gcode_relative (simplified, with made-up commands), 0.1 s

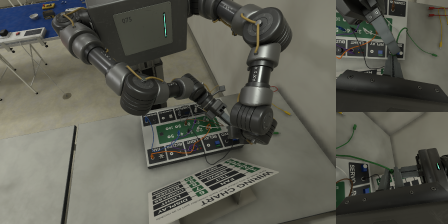R 509 216 187, 82 45 -36, 43 -6 90, 11. L 544 209 179, -40 13 -91, 31 95 -1, 2. Base. Camera 774 -129 831, -55 15 -82, 36 93 -6

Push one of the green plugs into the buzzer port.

T1 G91 G1 X0.0 Y0.0 Z0.0 A0.0 B0.0 C0.0 S0.0
T2 G91 G1 X0.0 Y0.0 Z0.0 A0.0 B0.0 C0.0 S21.9
